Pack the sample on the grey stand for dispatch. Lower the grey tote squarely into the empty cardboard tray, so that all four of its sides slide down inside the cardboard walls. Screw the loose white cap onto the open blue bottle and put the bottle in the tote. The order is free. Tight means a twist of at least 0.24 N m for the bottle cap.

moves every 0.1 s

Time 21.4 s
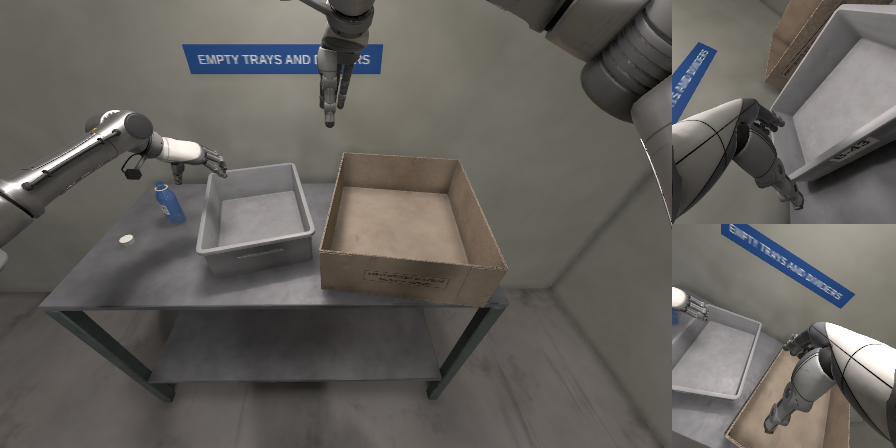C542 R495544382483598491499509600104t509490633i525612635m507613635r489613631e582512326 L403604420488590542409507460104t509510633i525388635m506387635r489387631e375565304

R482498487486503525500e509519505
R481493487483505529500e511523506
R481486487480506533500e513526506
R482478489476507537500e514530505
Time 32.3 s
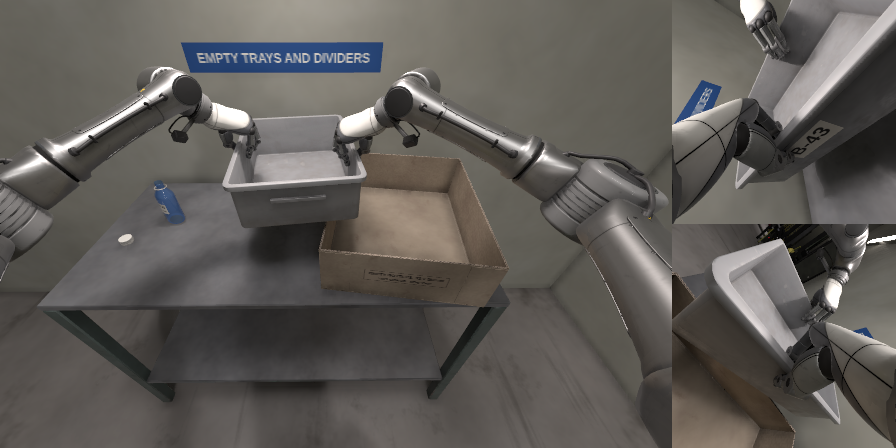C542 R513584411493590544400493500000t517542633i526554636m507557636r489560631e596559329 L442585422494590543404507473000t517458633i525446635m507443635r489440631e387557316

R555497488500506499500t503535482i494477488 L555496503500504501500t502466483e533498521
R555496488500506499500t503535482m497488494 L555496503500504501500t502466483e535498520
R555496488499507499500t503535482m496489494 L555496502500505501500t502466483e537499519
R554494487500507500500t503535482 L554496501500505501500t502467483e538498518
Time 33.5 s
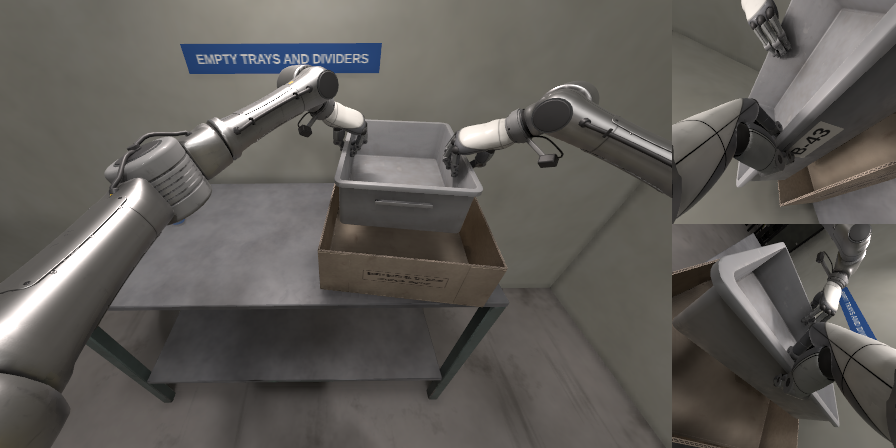C542 R577587398504590544403493524000t517542633i524554636m507557636r489560631e637557297 L513588428505590542400507497000t517458633i525446635m507442635r489439631e437553334

R525538494500503499500t502535482 L524538501501501502500t502467483e537516499
R513546499500502499500t502535482 L509546500t502467483e521523498
R503549500t502535482 L499549499501499501500t502467484e511526497
R498545499t502535482 L494546500t502467484e510524496
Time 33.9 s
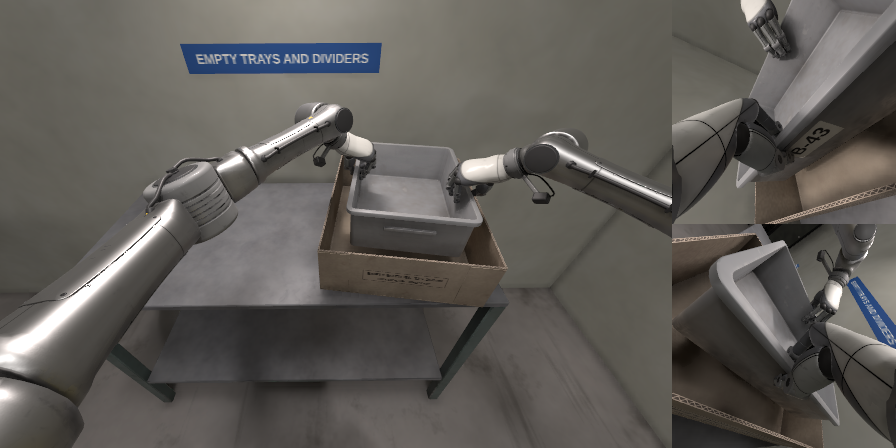C542 R583605398505590544404493525000t517542633i524555636m507557636r489560631e639565292 L518606429505590542400506499000t517458633i525446635m507442635r489439631e446563333

R497539497t502535482 L494541499t502467484e513520496
R498535498t502535482 L495536498t502467484e513517496
R499529499t502535482 L496530497t502467484e512514497
R499524499t502535482i495477488 L495525497t502467484e511512497
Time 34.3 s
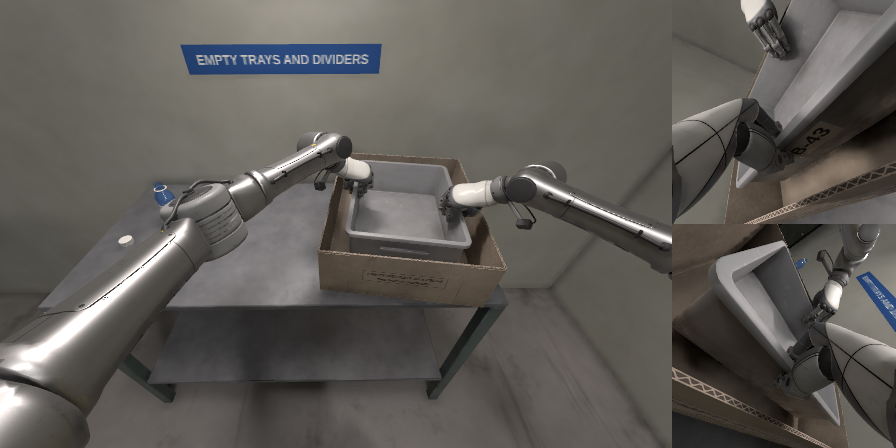C542 R582624398505590544403493525000t517542633i524555636m507557636r489560631e638573291 L518624429505590542400507499000t517458633i525446635m507443635r489439631e448571332

R499518498t502535482 L495519497t501467484r500505498e511509497
R499512499t502534482m498487493 L496513498t501467484e512505498
R499507498t502534482 L496508498t501467484e511503499
Rt502535482 L496503498t501467484e509500499
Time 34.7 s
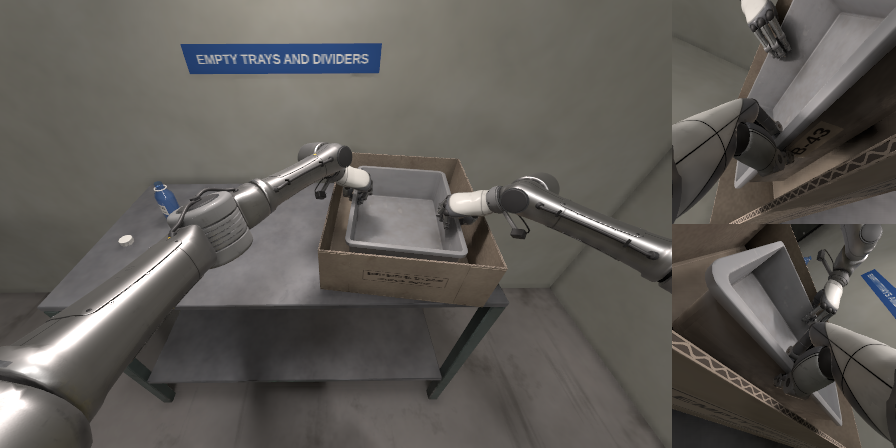C542 R582629399505590544403493525000t517542633i525554636m505557636r489560631e638576291 L518629429506590543400507499000t517458633i525446635m507443635r489439631e450575331

Rt502535482 L495500498t501467484e508498500
Rt502535482 L495500498t501467484e508498500
Rt501535482 Lt501467484e508499500
Rt501535482 Lt501467484
Rt501535482 Lt501467484
R499497498t501535482 Lt501467484
Rt501534482 Lt501467484
Rt501534482 Lt501467484
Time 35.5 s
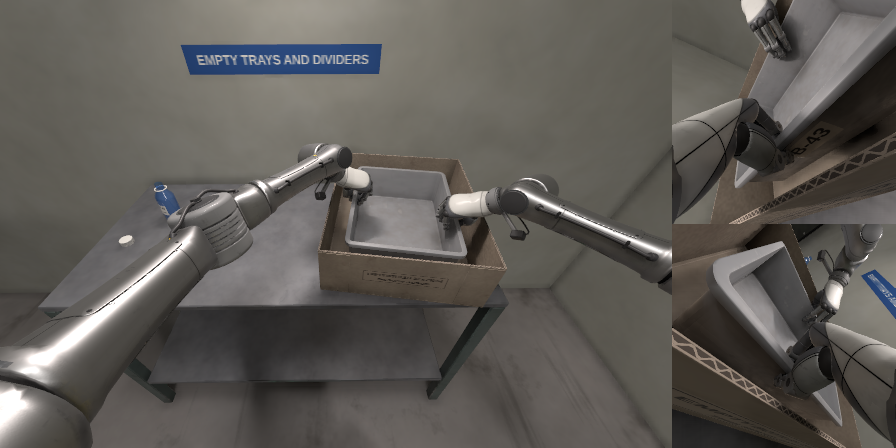C542 R582630398505590544403493525000t517542633i525554636m505557636r489560631e638577291 L518630429506590543400507499000t517458633i525446635m507443635r489439631e450575331

Rt501534482 Lt501467484
R499498499500500500500t500523490i497485493m501491495r500497499 L495501498500499500500t500478491i496514493m499508496r500504499
R499497498t500506498i499496499m500498499r500499500 L496501498t500495498i499503498m500502499r500501500
R499497498499501499500t500499500i499501500m500501500r500501500 Lt500501500i501500500m500499500r500499500
L497501498i501499500
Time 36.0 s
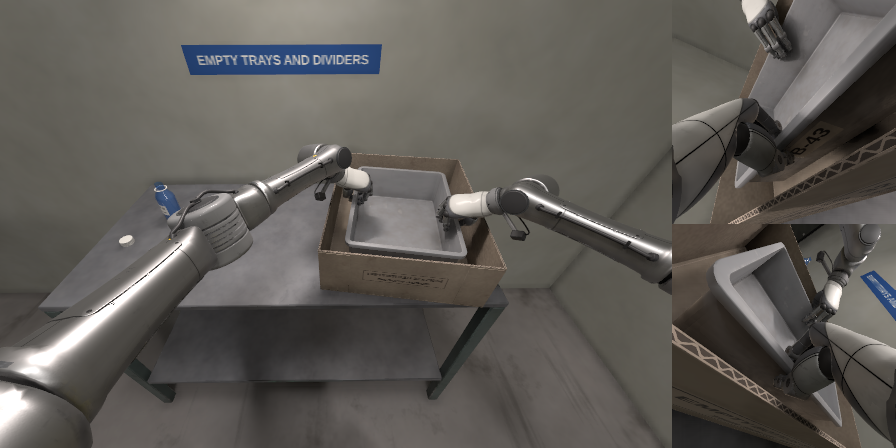C542 R582630398505590544403493525000t517541634i526556636m505559636r489561631e638577292 L518630429506590543400507499000t517459633i525445635m507442635r489439631e450575332

R498497499i499500500m499500500r500501500 L498500497t500501500m500499500r500499500
Rt500499500i499500500m499500500r500501500 L499499497i499499500r500499500
R497497499t500497500i500504500m499503500r500504500 L501499497t500503500i500497500m500497500r500496500
R496497499t499492500i500508498m500509499r500505500 L503498497t499508500i501489499m500491499r500492500
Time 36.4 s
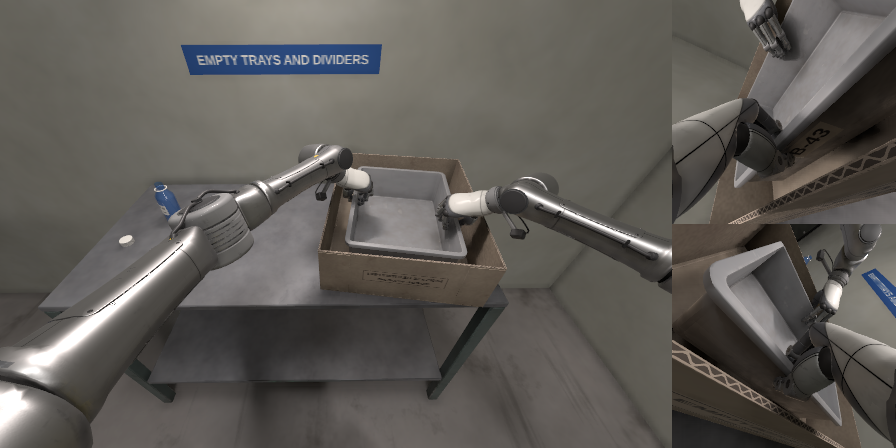C542 R582629399505590544404493526004t517539634i525557636m504560637r489562631e638576292 L518630429505590543400507498004t517461634i525443636m507440635r489437631e451575331

R495494500t498488500i500516501m500510500r500505499 L504494497t498513500i500486500m500489500r500489500
R495488500t498486500i500514500m501509500r500508500 L504483498t498515500i500485500m500488500r500489500
R495480499t498489500i499513500m502510499r500511500 L504471498t498512500i499488500m500489500r500488500
R495469499t498491500i500510499m502511499r500512501 L504458498t498510500i500489500m500489500r500489500
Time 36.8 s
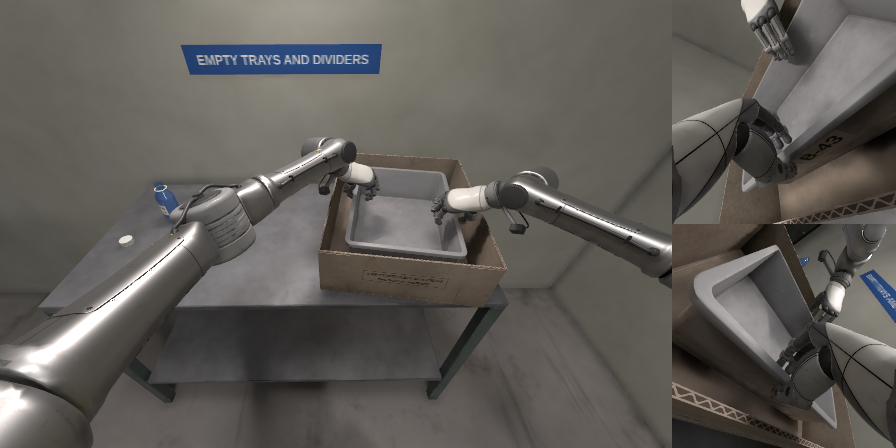C542 R581625399505590544404493526032t514524634i525573636m505572636r489572631e638574292 L520624429505590543400507498035t514478634i525427635m507426635r489423631e452572332

R495460500t499491500i500511499m501512499r500513500 L503447497t499509500i500489500m500489500r500488500
R495456500t499491500i500509500m500510500r500513500 L499439498500499500500t498510500i500489501m500489501r500489500
R495455500500500501500t499494500i500506500m500506500r500508500 L490440498501497501500t498510500i500489500m500489500r500489500e491468506
R492455500499501502500t500498500r500503500 L474451497502493502500t498510500i500489500m499489500r500489500e471476505
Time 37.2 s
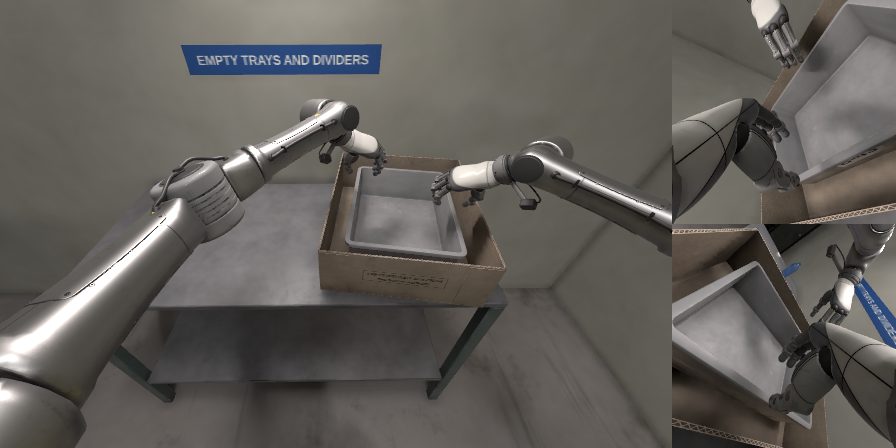C542 R579607399505590544404493526055t513514634i525585635m506585635r489587631e638567294 L520601429503590544400506496061t512490634i525413636m507412636r489409631e447561334

R487458499497503503500t500502500r500499500 L459467495503490503500t499509500i500489500m499489500r500489500
R480464494493507507500 L446486494503487503500t498510500i500489500m500489500r500489500
R476469490491510511500 L441497494504486503500t499508500i500491500m500491500r500491500
R475478488490511513500t500501500 L440503494504486503500t499504500r500496500
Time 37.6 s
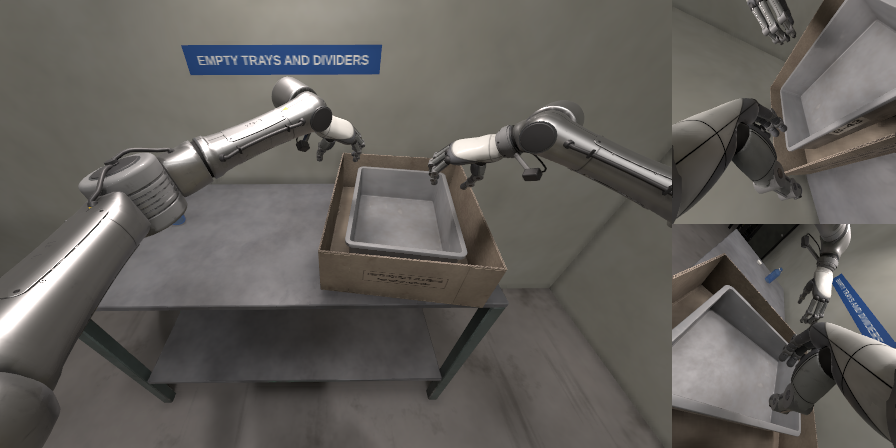C542 R573593398501593537407487533054t513515634i525586635m506585635r489586631e637561296 L502592428493588548402502481084t510500634i525400636m506400636r489396631e424560332

R475487487489512513500 L441504494504487504500t500500499
R475493486489512514500e498500503 L441504494504487504500t500499500r500502500
R474496486489512514500 L439503493504486504500t500499500
R474498485489512514500 L438502493504486504500e463504483
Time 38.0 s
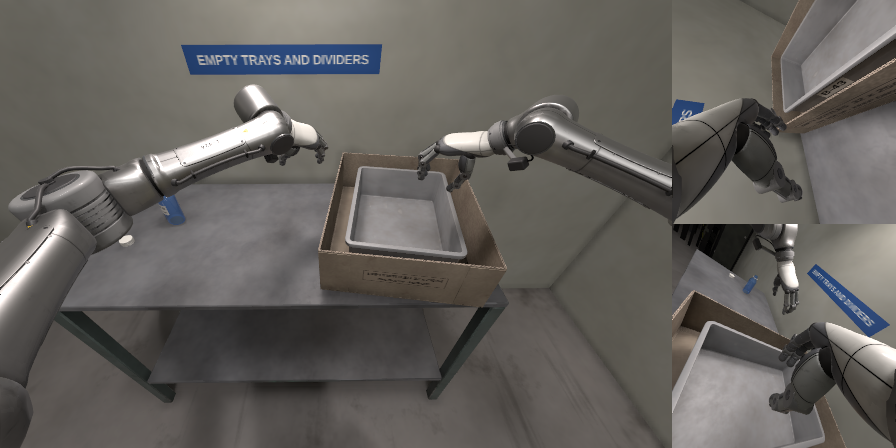C542 R562588392487597523418477552054t513516634i525586635m506585635r489586631e637560297 L476593426478584550408499461089t510502634i525397636m506396635r489395631e404563326

R474499485489512514500 L437503494504486504500e466502483
R475500486489512514500 L439504493504486504500
R475500487489512515500 L441505493504486504500
R475499487489512515500 L442506494504486504500
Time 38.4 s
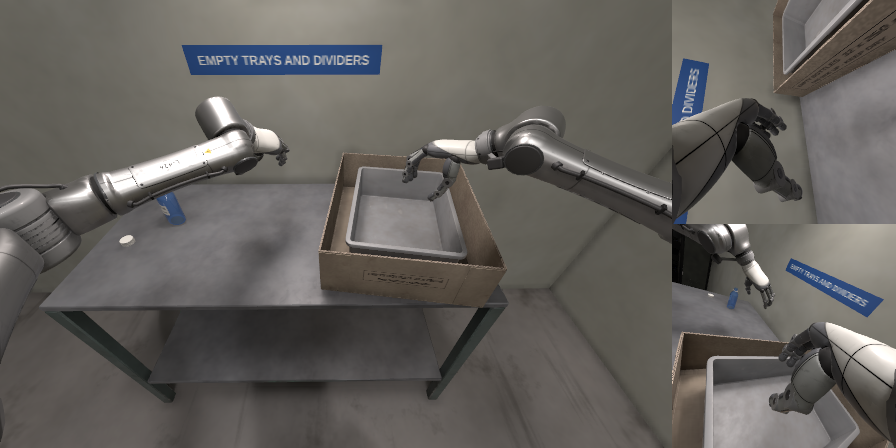C542 R550588386470595510435472571054t513516634i525586635m506585635r489586631e638564296 L449594423463579549418497443089t510502634i525397636m506396635r489395631e389565317

R475500485488512514500 L442508495504486504500
R474500483488512514500 L441506496504486504500
R474499483489512514500 L441504496504486505500
R474499483489512514500 L442503496504486505500
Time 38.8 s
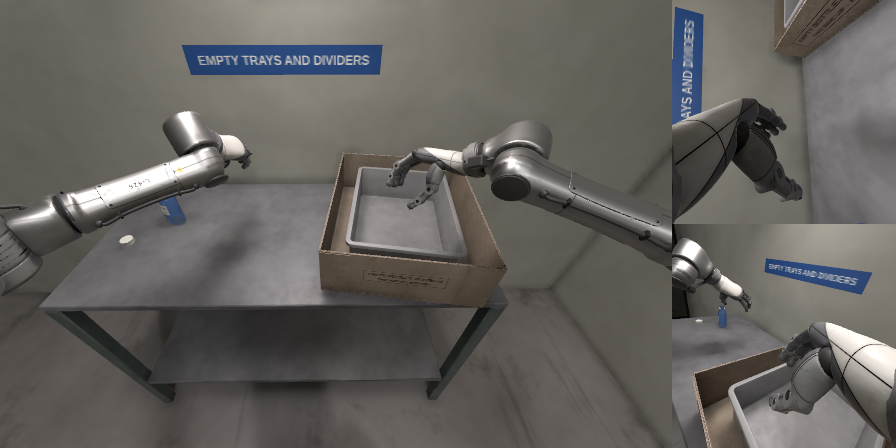C541 R537588378449586501458475587054t513516634i525586635m506585635r489586631e637570296 L420597421447573544434497425089t510502634i525397636m506396635r489395631e379568309

R474500483489513514500 L442505497504486504500e486503487
R474500483489513514500 L440510499504486504500e488505487
R473501483488512514500 L441517501504487504500e492510489
R472500483488512515500 L448527500503490503500
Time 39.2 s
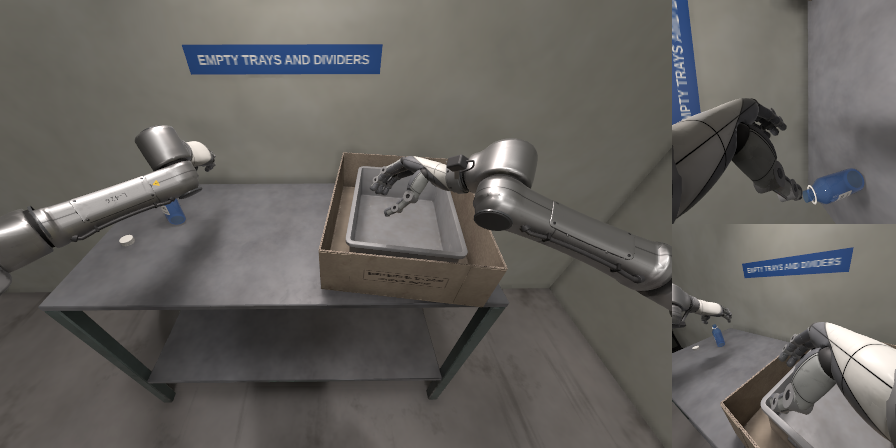C541 R525587371433574498480484597054t513516634i525586635m506585635r489586631e633582297 L394602420435567535451499413089t510502634i525397636m506396635r489395631e373570303

R474500484489511514500 L457535499503492503500
R478500486491510512500 L468538501502495502500
R482500489492509510500 L479536503501498501500
R487500492494506507500 L488529503501499501500
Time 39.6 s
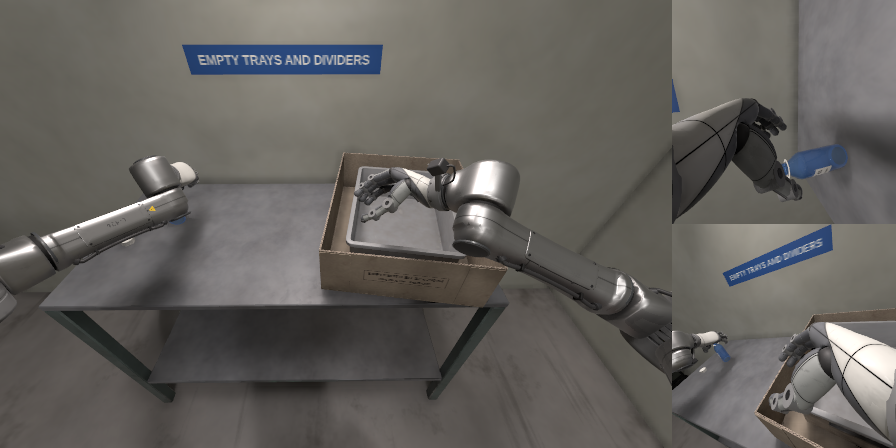C541 R515587365420560500497497600054t513516634i525586635m506585635r489586631e626596297 L379617421431565531458500409089t510502634i525397636m506396635r489395631e374579300

R492500494496504505500 L494520501
L499509500
hold
hold
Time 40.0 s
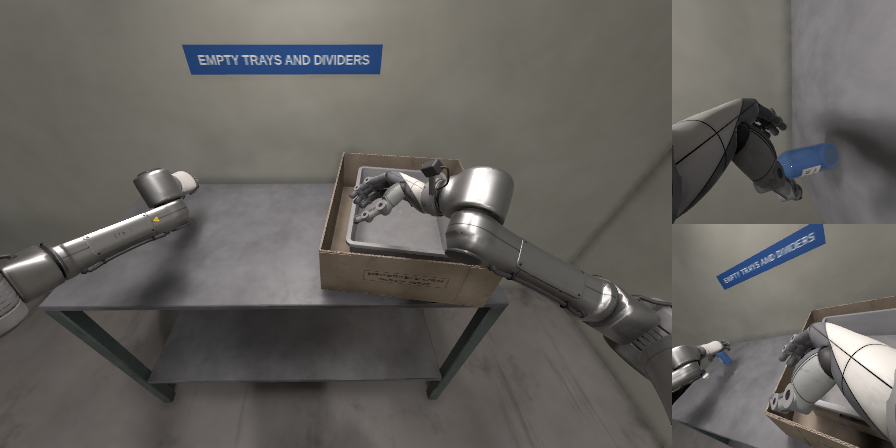C541 R513587364418557501501500600054t513516634i525586635m506585635r489586631e623599298 L377623421430564532459500409089t510502634i525397636m506396635r489395631e375582300

R500499499
hold
hold
R500499499
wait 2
L496501502m500501500r500501500
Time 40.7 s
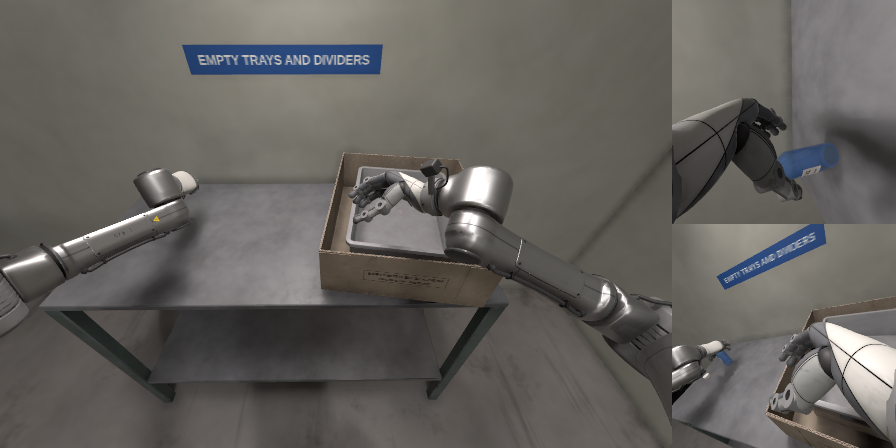C541 R513587364418557501501500600054t513516634i525586635m506585635r489586631e623599298 L377623421430564532459500409089t510502634i525397636m506396635r489395631e375582300

L490505505t501496500i500504500m500504500r500505500
L484510508t501495500m500505500
L480514510i500504500m500505500r500505500
L481515511t501495500i500504500m500505500r500505500
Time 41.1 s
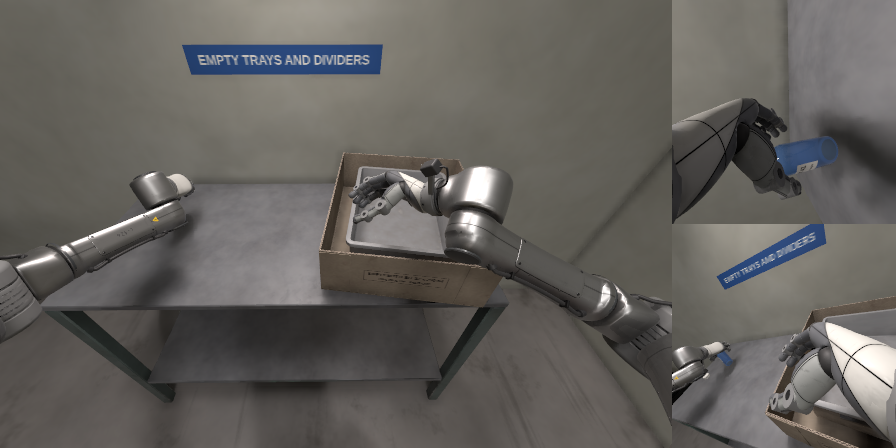C541 R513587364418557501501500600054t513516634i525586635m506585635r489586631e623599298 L369628426430565531459500409079t511497634i525401636m506402635r489401631e377584301

L483514509501501500500t501495500i500504500m500505500r500505500
L487512506t501495500i500504500m500505500r500505500
R500499499 L489509503t501495500i500504500m500505500r500505500
L494504501500500500500t501495500i500505500m500505500r500505500
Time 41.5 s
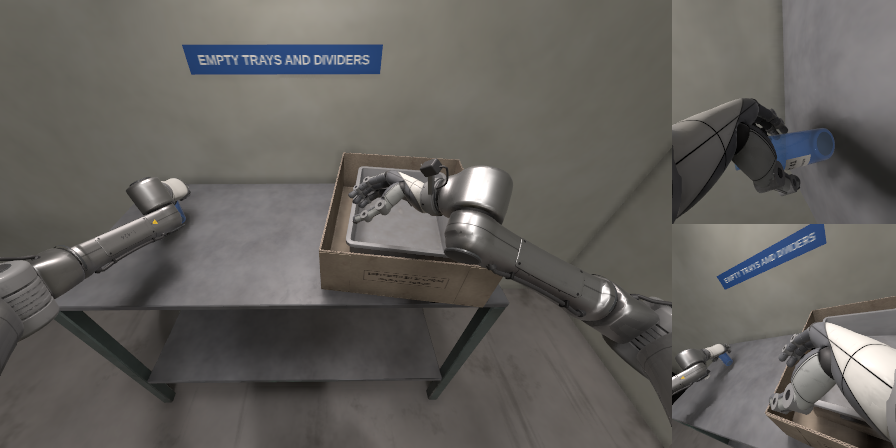C541 R512587364418557501501500600054t513516634i525586635m506585635r489586631e623599298 L364633429431565532458500409069t512492634i525406636m506407635r489407631e381586304

Lt501495500i500505500m500505500r500505500
Lt501495500i500505500m500505500r500505500
Lt501496500i500505500m500505500r500505500
Lt501496500i500505500m500505500r500505500
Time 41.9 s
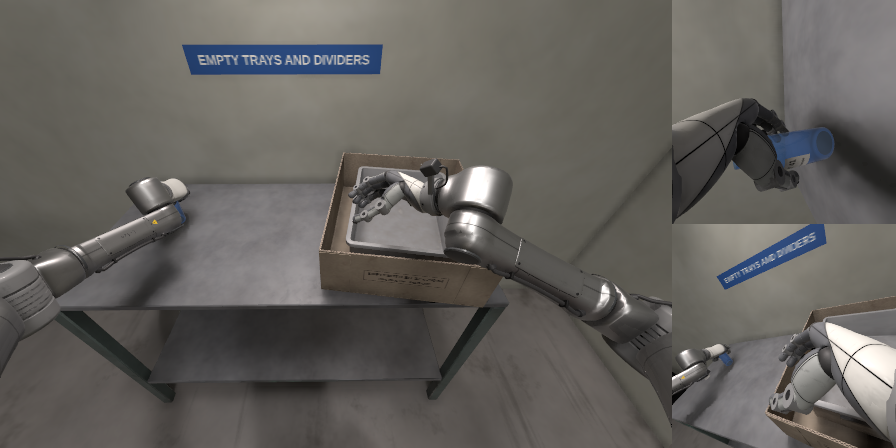C541 R512587364418557501501500600054t513516634i525586635m506585635r489586631e623599298 L363634429431565532458500409056t513485634i525413636m506414635r489414631e381586304

Lt501496500i500505500m500505500r500505500
Lt501496500i500505500m500505500r500505500
Lt501496500i500505500m500505500r500505500
Lt500501500i500505500m501500500r500505500
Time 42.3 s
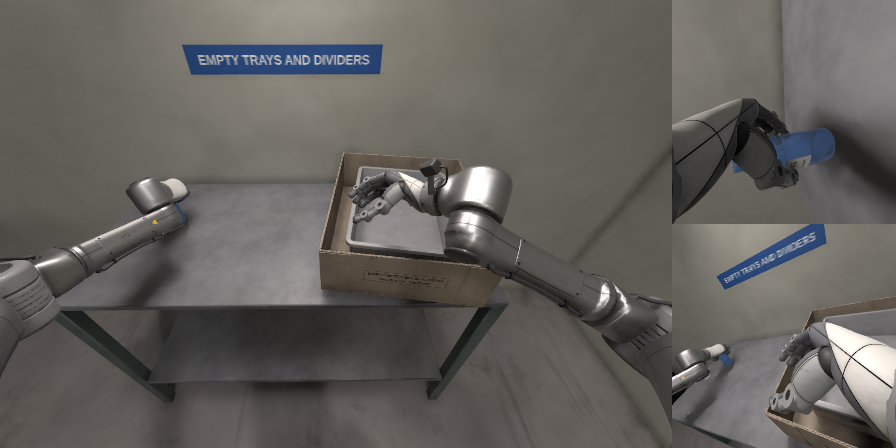C541 R512587364418557501501500600054t513516634i525586635m506585635r489586631e623599298 L363634429431565532458500409048t513483634i525418636m506419636r489420631e381586304

Lt500494499m500502499r500505500
Lt502478496i499510498m500506498r500503500
Lt504463490i498517495m500510497r500504499
Lt504460488i498521494m500511497r500506499
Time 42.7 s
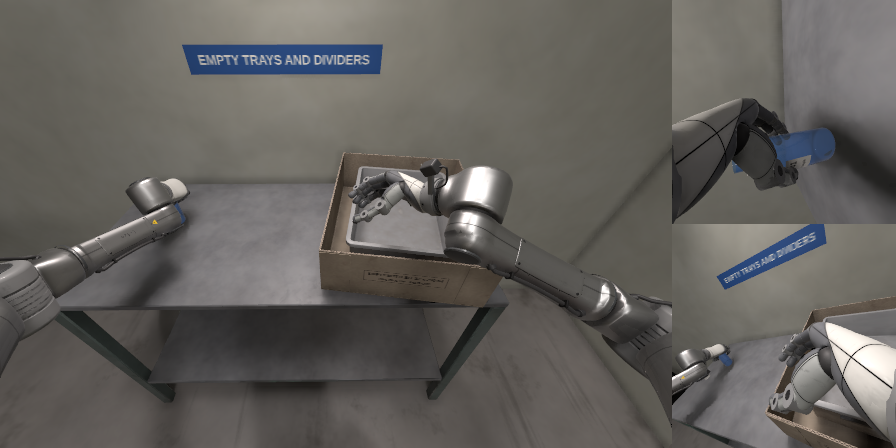C541 R512587364418557501501500600054t513516634i525586635m506585635r489586631e623599298 L363634429431565532458500409045t513481634i525419635m506419635r489421632e381586304

Lt504460488i498522495m500513497
L502495498t504461488i498522495
L503490497t504460488
L504483494t504460487
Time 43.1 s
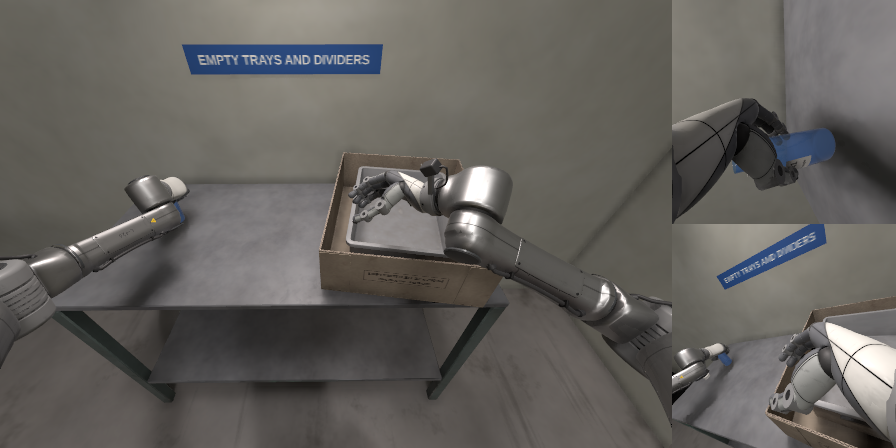C542 R512587364418557501501500600054t513516634i525586635m506585635r489586631e623599298 L364632428431565532458500409045t513481634i525420635m507420635r489422632e380585303

L506478491t504460487
L510476485t504460487e486486492
L515478479t504460487
L520484471t504460487
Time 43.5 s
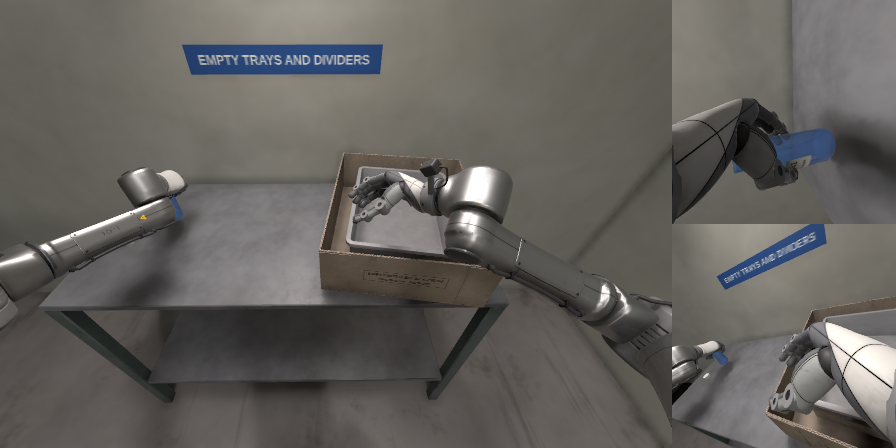C541 R512587364418557501501500600054t513516634i525586635m506585635r489586631e623599298 L369622421431564532458500409045t513481634i525420635m507420635r489421632e373580299

L525492464t504460487
L528497462t504460487
L528499462t504460487
L527499462t503460487
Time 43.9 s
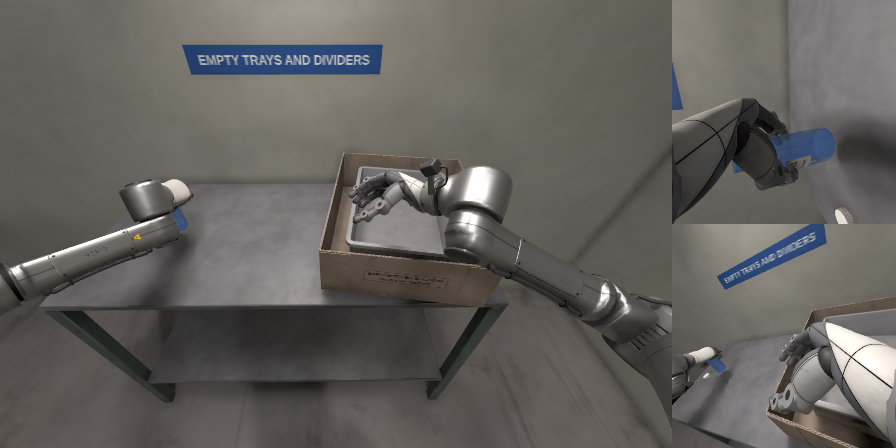C541 R512587364418557501501500600054t513516634i525586635m506585635r489586631e623599298 L381621405431564533458501409045t513481634i525420635m507420635r489421632e366580289

L528498463t503460487
L528498463t503460487e494500490
L528500463t503460487r500506498e495501491
L525505466t503460487e498506493
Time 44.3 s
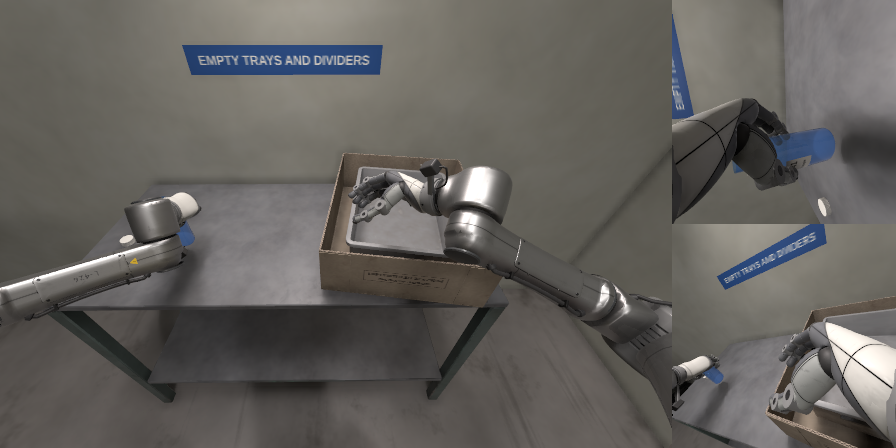C541 R512587365418557501501500600054t513516634i525586635m506585635r489586631e623599298 L392621390431564533458501409045t513481634i525420635m507420635r489422631e362580283

L523510472t503460487e501510495
L518516478t503460487
L513520484t503460487r500505499
L508520489t503460487
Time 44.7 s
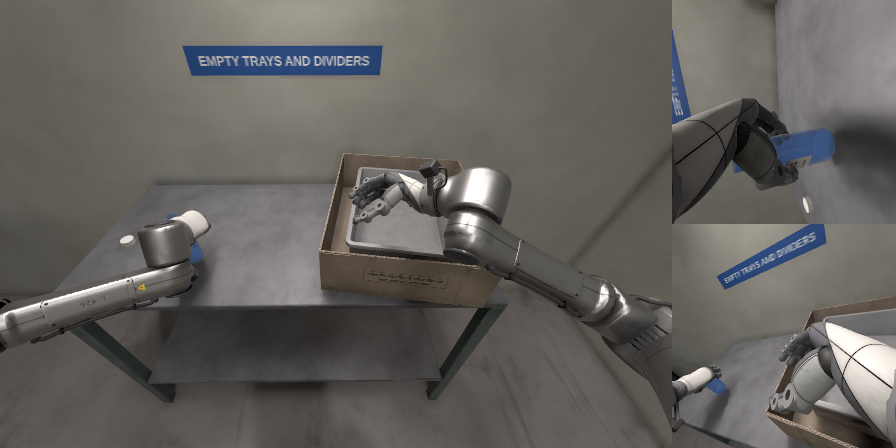C541 R512587365418557501501500600054t513516634i525586635m506585635r489586631e623600298 L399629382431565532458500409045t513481634i525420635m507420635r489422631e362586280

L505518492t503460487
L503513494t503460487
L502508496t503460487
L502504497t503460487
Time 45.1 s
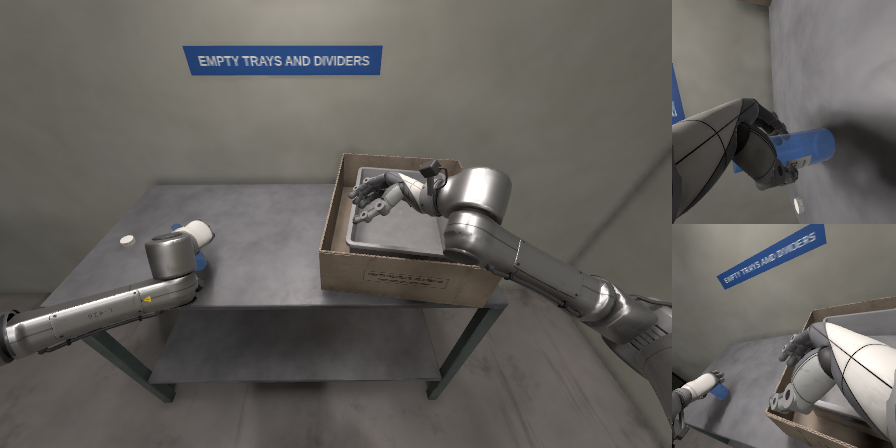C541 R512587365418557501501500600054t513516634i525586635m506585635r489586631e623600298 L400634380431565532458500409045t513481634i525420635m507420635r489421631e363590279

Lt503460487
Lt503460487
Lt503460487
Lt503460487
Lt503460487
Lt501479496i499511498m500506499r500503499
L501498500t500499500i500501500m500501500r500501500
Lt500501500i500499500m500499500r500499500
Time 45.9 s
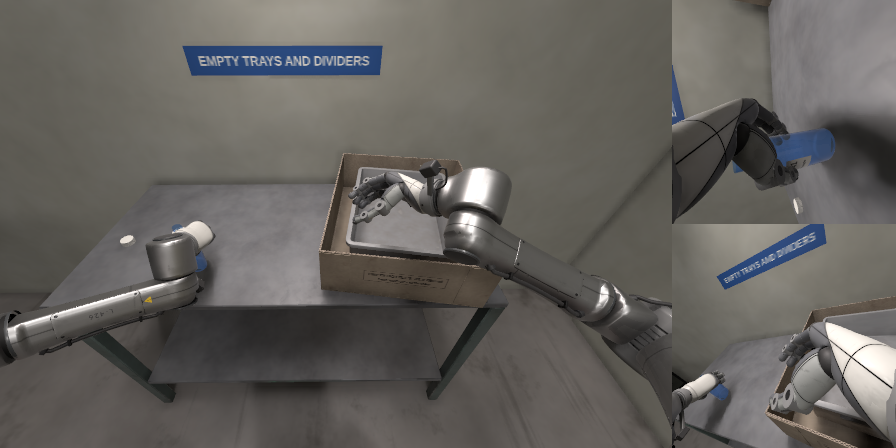C541 R512587365418557501501500600054t513516634i525586635m506585635r489586631e623600298 L400634380431565532458500409046t513482634i525420635m507420636r488421631e363590279

L500498500
Lt500499500i500499500m500499500r500498500
Lt500500499i500499500m500499500
Lt499504500i500495500m500495500r500495500
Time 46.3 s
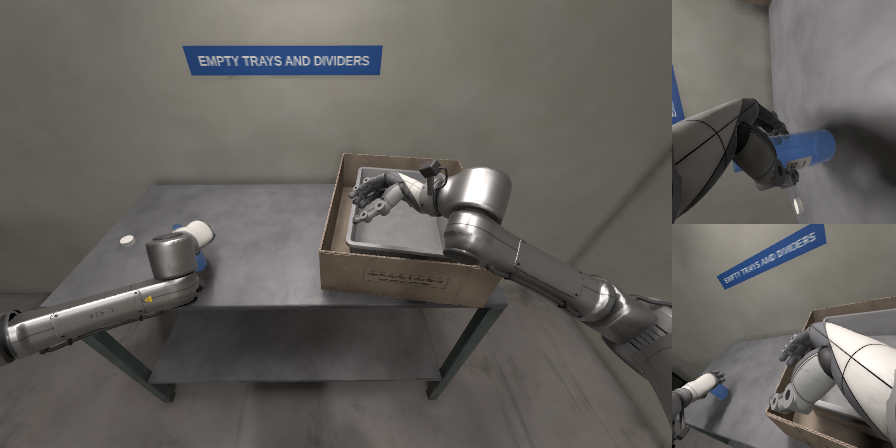C541 R512587365418557501501500600054t513516634i525586635m506585635r489586631e623600298 L400634380431565532458500409049t513484634i525418636m507418636r488419631e363590279

Lt499507500i500492500m500491500r500492500
L504494497t499508500i500490500m500490500r500489500
L511487493t499508500i500489500m500490500r500488500
L520477489t499508500i500489500m500490500r500488500
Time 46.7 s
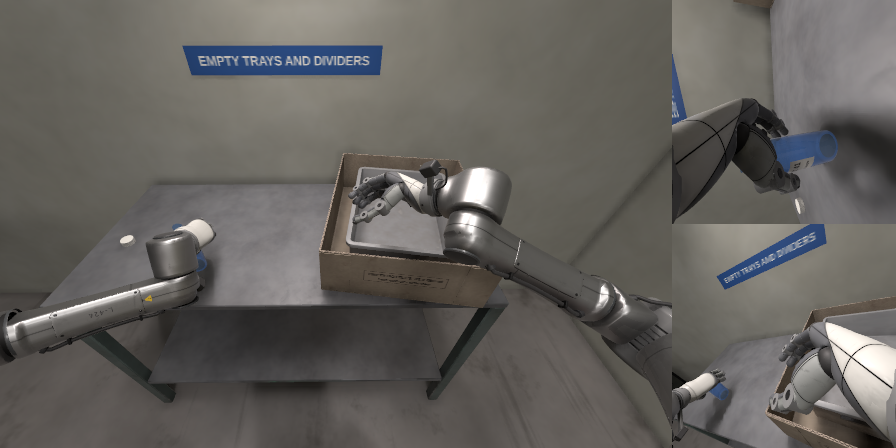C541 R512587365418557501501500600054t513516634i525586635m506585635r489586631e623600298 L401632379431565532458500409066t512490634i525409636m507409636r488410631e364589279

L529467485500499500500t499508500i500490500m500490500r500490500e505494515
L526457487500497497500i500495500m500494500e506489519
L514447492500493493500e504483518
L494445500500488489500e499478512
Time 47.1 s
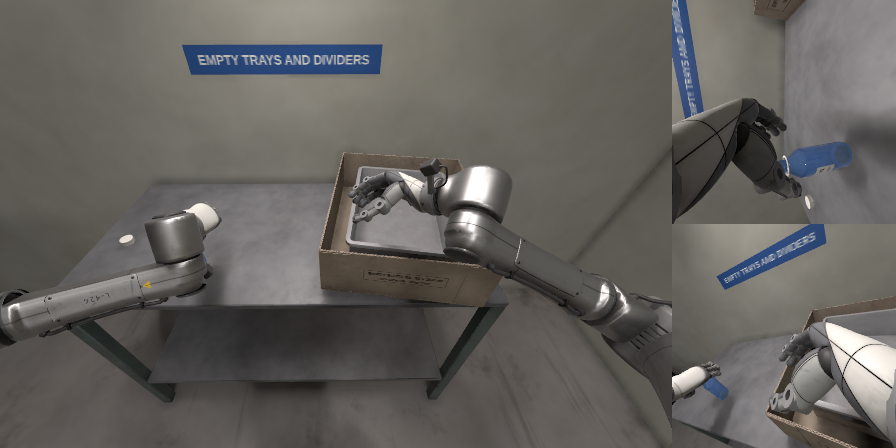C541 R512587365418557501501500600054t513516634i525586635m506585635r489586631e622599298 L411614374433568529462503407085t510499634i525398636m507398636r488398631e364584285

L472451509501484486500e494476503
L456463517501482483500
L448477522501482482500
L445489524501482483500
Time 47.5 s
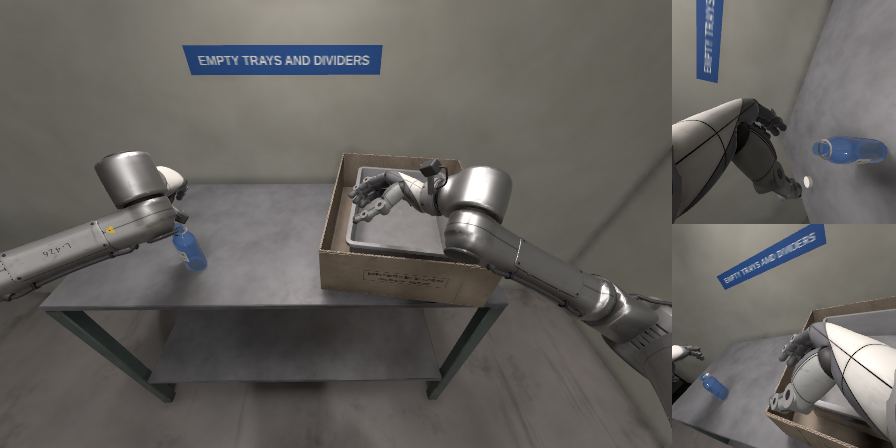C541 R512587365418557501501500600054t513516634i525586635m506585635r489586631e623599298 L396599380446583514488509401085t510500634i525398636m507398636r488398631e361575284

L441496522502482483500
L439501521502482483500
L436503521502482484500
L437503521502482484500e503498506
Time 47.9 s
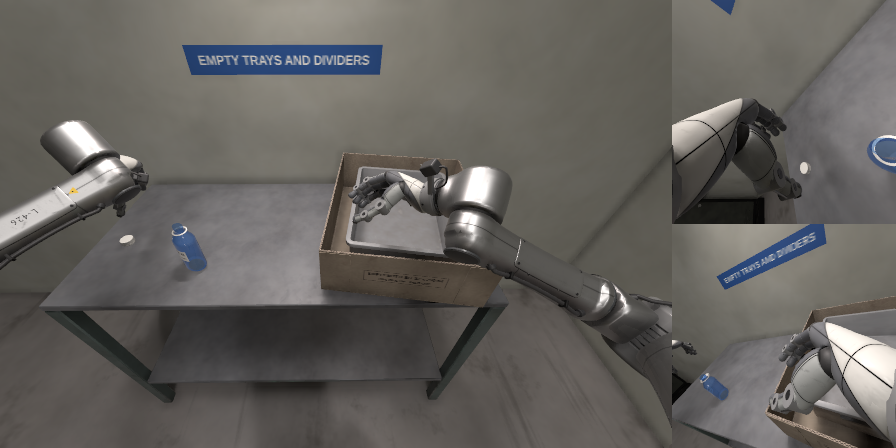C541 R512587365418557501501500600054t513516634i525586635m506585635r489586631e623599298 L370599389467594503518509402085t510500634i525398636m507398636r488398631e360574282

L440503519503482484500e505497510
L444509518503482484500
L448520518502483486500
L455534516501486489500
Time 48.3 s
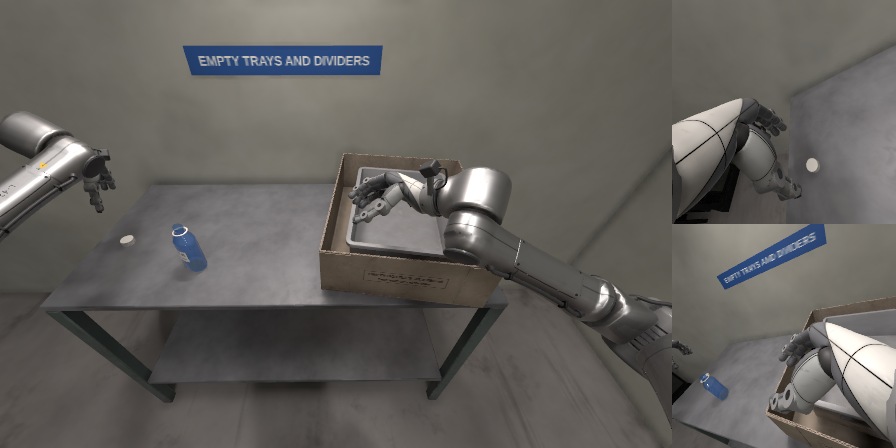C541 R512587365418557501501500600054t513516634i525586635m506585635r489586631e623600298 L346605398491600499545503411085t510500634i525398636m507398636r488398631e364574288

L466545511502490492500
L479550506502494496500
R501499498 L491549503501497499500
L499542501
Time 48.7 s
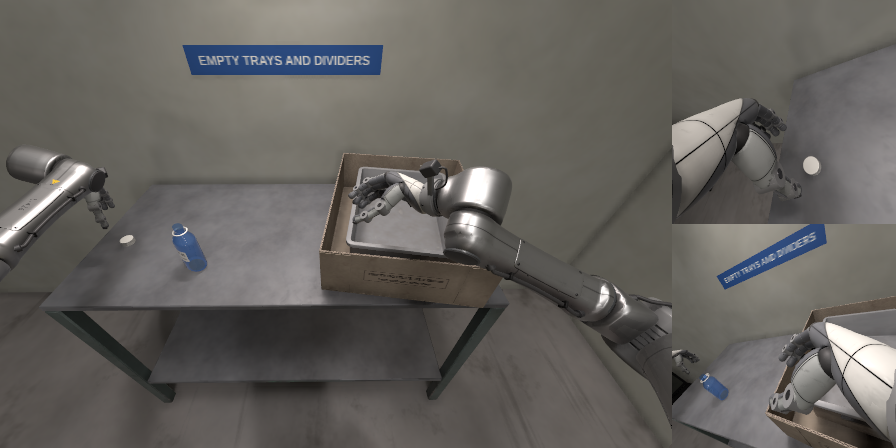C541 R512587364418557501501500600054t513516634i525586635m506585635r489586631e623600298 L336625401501600499554499416085t510500634i525398636m507398636r488398631e370581294

L503532499
L503519499
L502508499
hold
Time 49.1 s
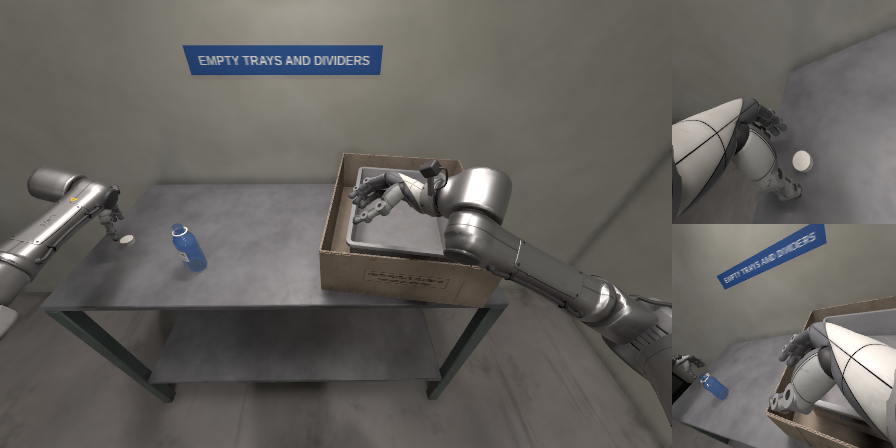C541 R512587364418557501501500600054t513516634i525586635m506585635r489586631e623600298 L337635402500600500554499416085t510500634i525398636m507398636r488398631e372586294

hold
hold
L502503499t501496500i500502500m500503500r500503500
L503508500t501495500i500504500m500505500r500505500
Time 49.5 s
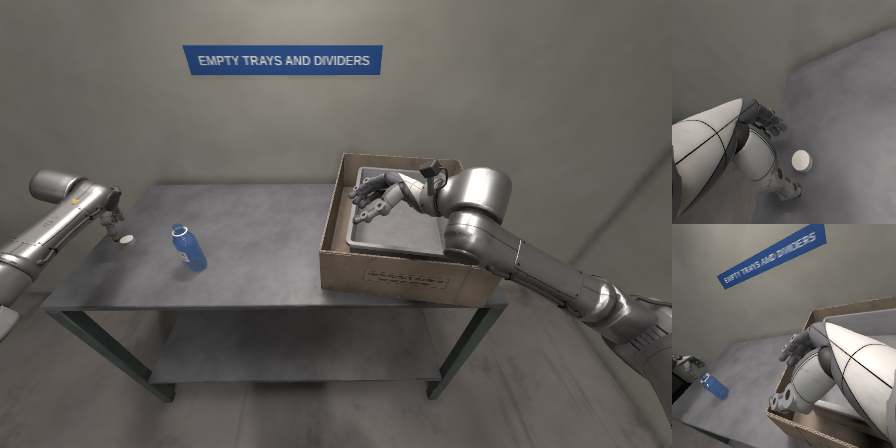C541 R512587364418557501501500600054t513516634i525586635m506585635r489586631e623600298 L337636402500600500554500416084t511499634i525399636m507399636r488399631e372586294

L503514500t501495500
L503518500t501495500i500504500m500505500r500505500
L502520500501500500500t501495501i500504500m500505500r500505500
L501518500t501495501i500504500m500505500r500505500
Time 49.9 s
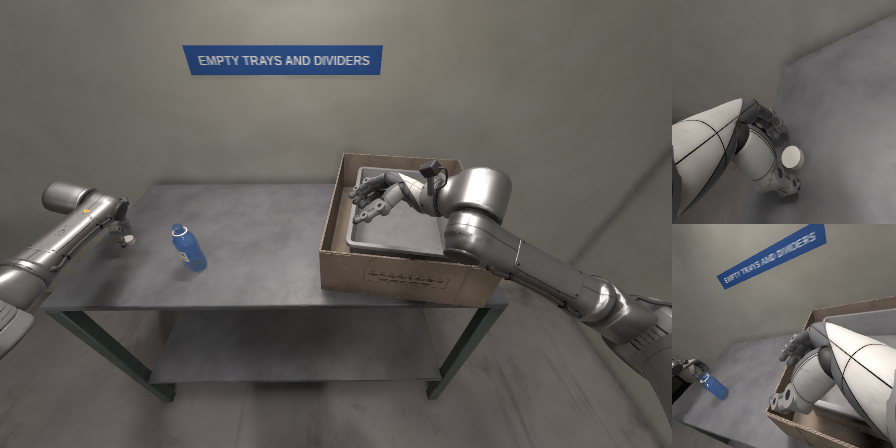C541 R512587364418557501501500600054t513516634i525586635m506585635r489586631e623600298 L337645402500600500554500416070t512492634i525404636m507406636r488406631e374590295

L501513500t501496500i500504500m500505500r500505500
L501508499i500504500m500505500r500505500
Lt500498500i500504500m500505500r500505500
Lt501496500i500504500m500505500r500505500
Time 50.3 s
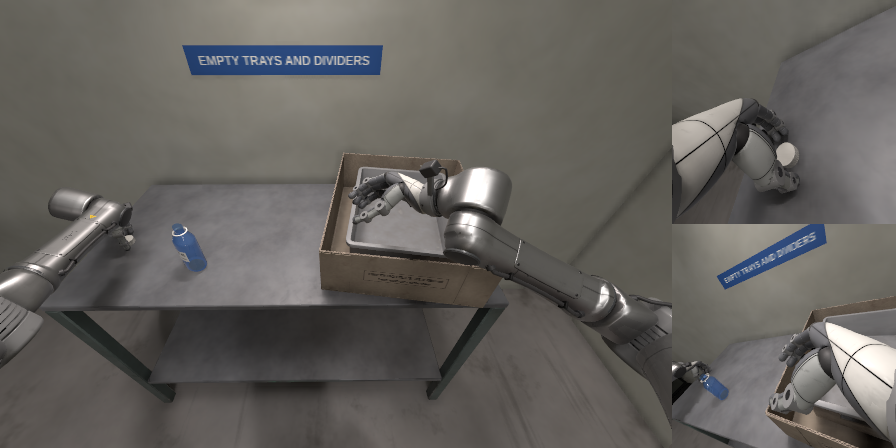C541 R512587364418557501501500600054t513516634i525586635m506585635r489586631e623600298 L337648402500600500554500416061t512488634i525409636m507412636r489412631e376592295

L501498499i500504500m500506500r500505500
Lt501496500i500504500m500506500r500505500
Lt501496500i500505500m500506500r500505500
Lt501496500i500505500m500506500r500505500
